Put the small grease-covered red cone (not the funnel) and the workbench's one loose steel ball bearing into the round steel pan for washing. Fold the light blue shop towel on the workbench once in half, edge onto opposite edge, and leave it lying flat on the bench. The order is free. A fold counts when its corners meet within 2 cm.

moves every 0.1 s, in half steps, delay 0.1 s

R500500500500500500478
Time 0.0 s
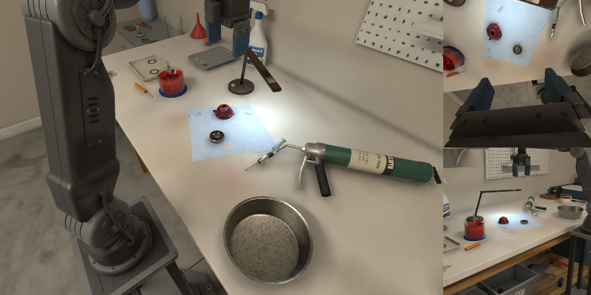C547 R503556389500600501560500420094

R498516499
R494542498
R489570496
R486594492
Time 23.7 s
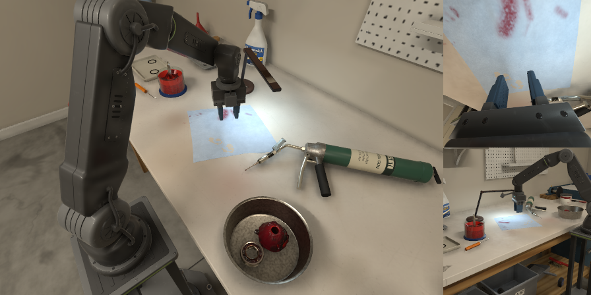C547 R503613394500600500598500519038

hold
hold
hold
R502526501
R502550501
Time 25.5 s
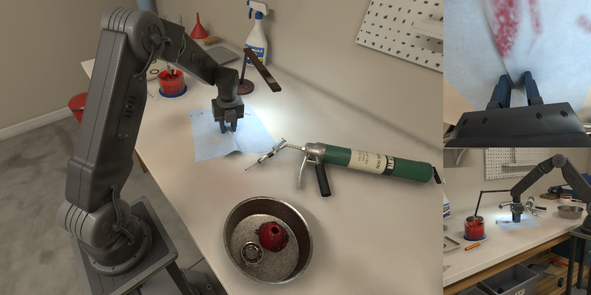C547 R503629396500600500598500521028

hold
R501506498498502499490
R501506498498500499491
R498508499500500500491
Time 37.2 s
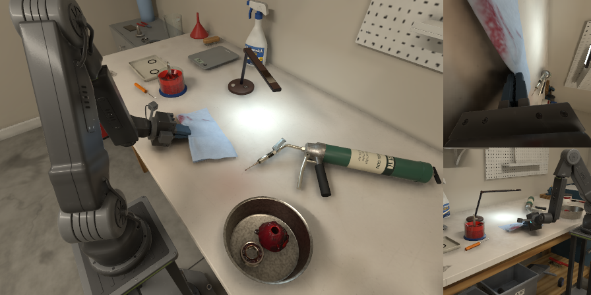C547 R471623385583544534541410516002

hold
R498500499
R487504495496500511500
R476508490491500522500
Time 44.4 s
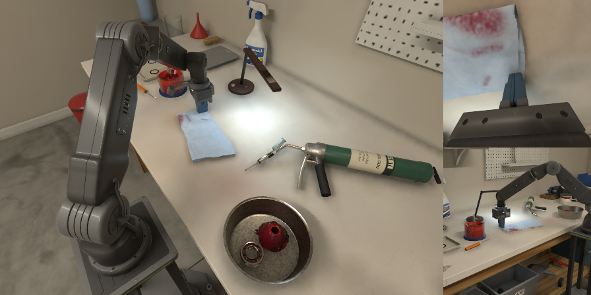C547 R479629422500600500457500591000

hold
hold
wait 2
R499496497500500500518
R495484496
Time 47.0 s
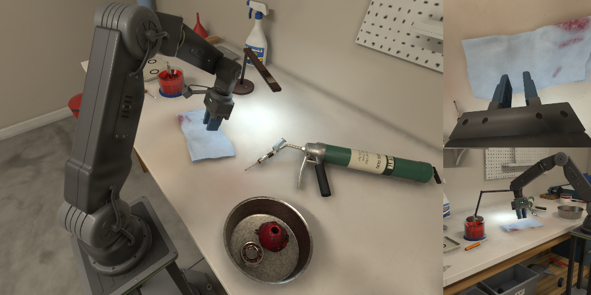C547 R490620386465593486463500593024

R516500459492500516500
R508500480494500509500
hold
hold
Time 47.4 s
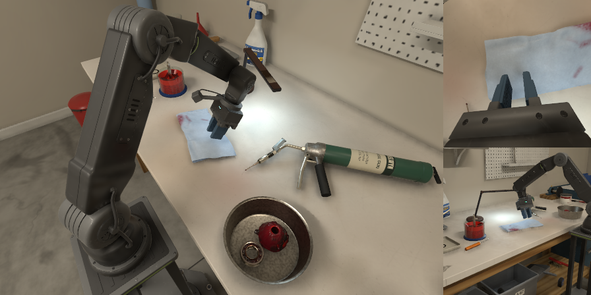C547 R492620379455588482463500593024

hold
R498498495500514500500
R496494488500528500500
R495492485500536500500
R494494487500538500500
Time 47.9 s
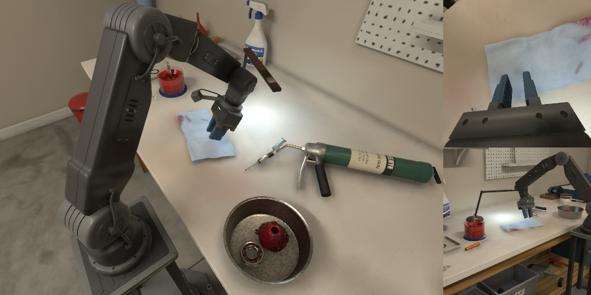C547 R492619377454588488475500597024

R494494487500538500500
R496494488500536500500
R496496488500536500500
R494496487500536500500
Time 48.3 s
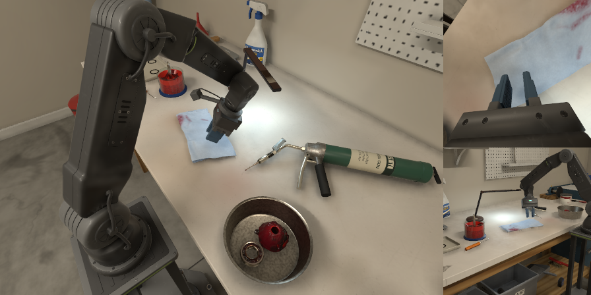C547 R491618375452588501503500600024

R495498485500536500500
R496500488500536500500
R496500488501536503500
R496500488504536506500
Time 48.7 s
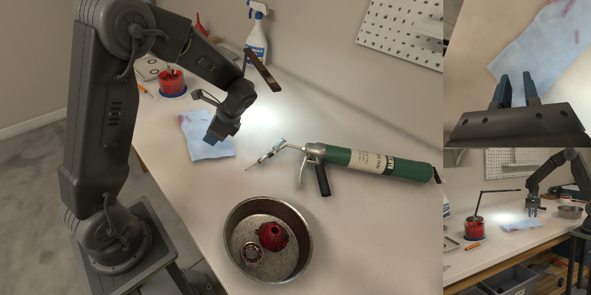C547 R490618372454588514529500596024

R494502487506534507500
R494504487507534509500
R496504488507534509500
R496506488507534509500
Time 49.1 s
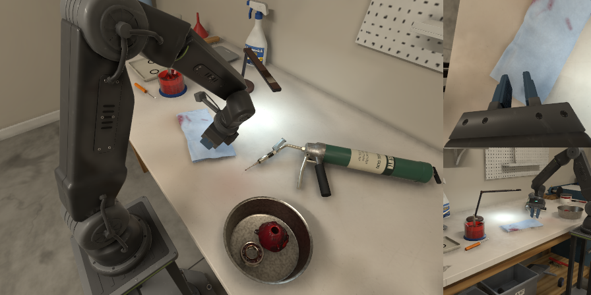C547 R489618369454584530553498585024

R496506488507534509500
R496506488507534509500
R496508488507534509500
R496508488505532509500
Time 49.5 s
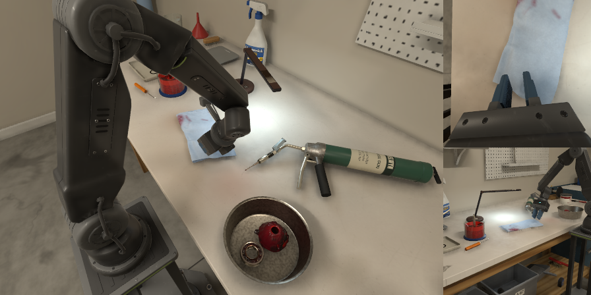C547 R488620367458579545572499569024

R498504493502520505500
R499500497501508503500
R500500500
hold
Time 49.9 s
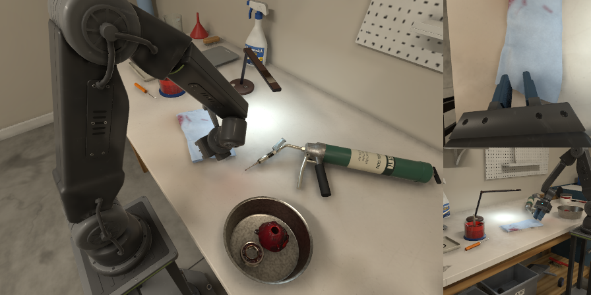C547 R487621365462577552580500560024

hold
R503500499498486493490
R506500500495472485500
R508500501495466481500
R509500499495466481500
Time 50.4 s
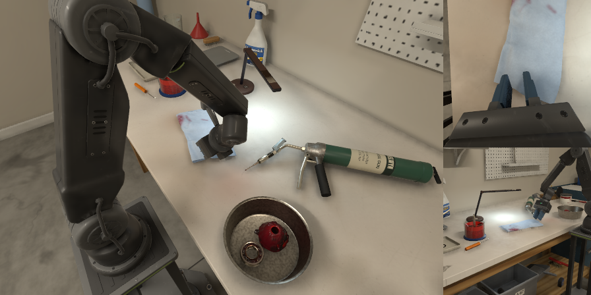C547 R488621365461579547574497567024

R509500499495468481500
R508500501495468481500
R508500501495466481500
R509500499495466481500
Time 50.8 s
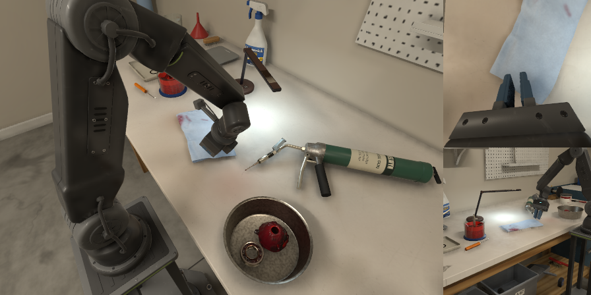C547 R490621365463586534555491583014

R511500500495468481500
R511500500495468481500
R511500500495468481500
R509500499495466481500
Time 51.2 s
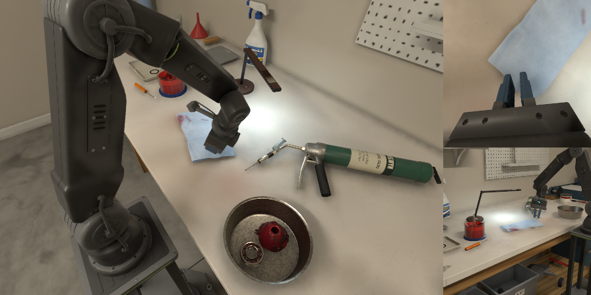C547 R492621365469592522532488594014

R511502500495466481500
R511502500495468481500
R511502500495468481500
R511500500495468481500
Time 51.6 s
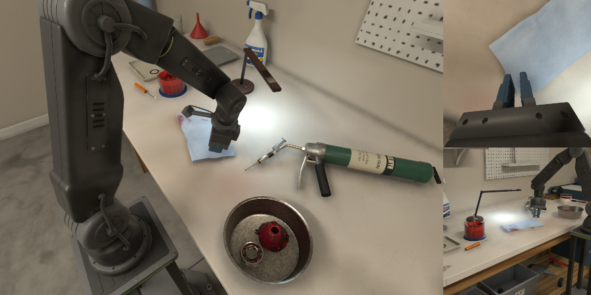C547 R494621365478597512506489599014

R511502500495466481500
R511502500495466481500
R511502500495468481500
R513502501494470483500
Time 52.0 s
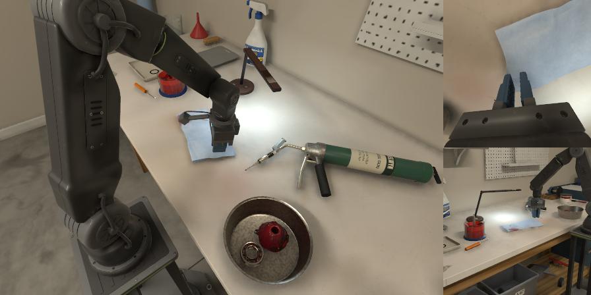C547 R497621365490599504481494598014

R518506503497480486500
R526512504497492490500
R533518504500502496500
R533522504500508500500
